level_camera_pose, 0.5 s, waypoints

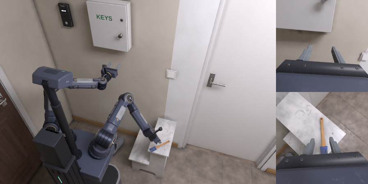R 174 1542 1018, 44 87 24, 48 0 -88, 45. L -177 929 1271, 31 0 95, 95 0 -31, 60. Camera 2156, 0 69 72, 100 0 0
R543886504544587524548500412045 L456732568531500595595500469060

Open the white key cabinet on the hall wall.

R551910508
